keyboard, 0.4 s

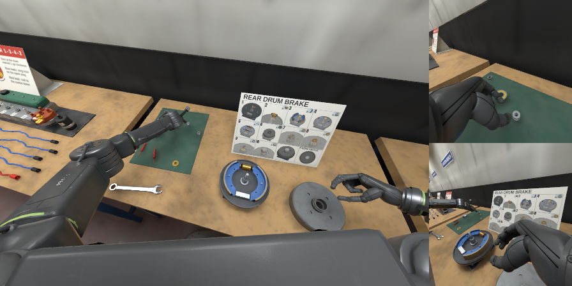R 361 422 126, -76 64 -9, -12 0 99, 19, tips 12 23 104, 20 55 105, 6 55 105, -8 33 56, -18 33 50. L -178 580 572, 36 84 40, 74 0 -67, 13, tips 13 -21 104, 13 -57 105, 6 -37 62, -8 -33 55, -18 -33 50. Base. Head -3 54. Camera 643, 0 81 58, 100 0 0

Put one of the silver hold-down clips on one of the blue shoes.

L> d4 f10 w5 z4
